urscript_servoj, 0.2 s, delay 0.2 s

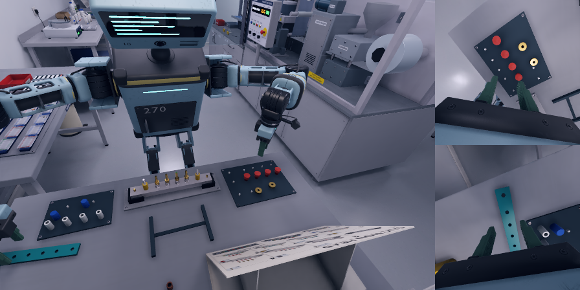R joints 124 61 -107 78 -85 81 -67, 548 -477 61, 0 -1 -100, -99 12 0, 52. L joints 131 66 -96 118 -81 94 -82, 432 319 152, -1 0 -100, 71 -70 -1, 42. Torso joints 408. Base. Camera 947 -57 657, -73 27 -63, 30 95 6
servoj([2.1640, 1.0647, -1.8685, 1.3587, -1.4756, 1.4122, -1.1773]) # right
rq_move(133) # right
servoj([2.2870, 1.1452, -1.6841, 2.0586, -1.4182, 1.6343, -1.4372]) # left
rq_move(158) # left
set_torso([0.408])
set_base([0.000, 0.000, 0.0000])

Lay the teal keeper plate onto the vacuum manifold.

servoj([2.1586, 1.0393, -1.8580, 1.4267, -1.4868, 1.4096, -1.0632]) # right
servoj([2.2873, 1.1446, -1.6840, 2.0590, -1.4180, 1.6344, -1.4361]) # left
